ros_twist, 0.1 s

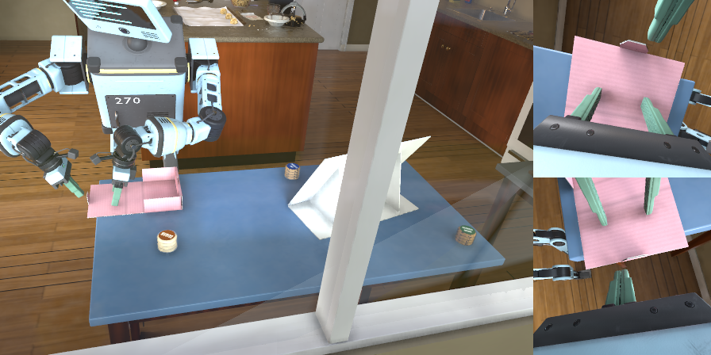R 515 -210 18, -1 49 -87, 100 1 0, 0. L 541 -97 16, 0 -26 -97, -100 -1 0, 70. Base. Camera 1820 25 882, -81 24 -53, 24 97 8

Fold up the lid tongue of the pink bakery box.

right_twist: {linear: {x: -0.069, y: 0.005, z: -0.012}, angular: {x: 0.20, y: 0.03, z: 0.00}}
right_gripper: {position: 0.005}
left_twist: {linear: {x: 0.000, y: 0.000, z: 0.000}, angular: {x: 0.00, y: 0.00, z: 0.00}}
left_gripper: {position: 0.070}
cmd_vel: {linear: {x: 0.000, y: 0.000}, angular: {z: 0.00}}
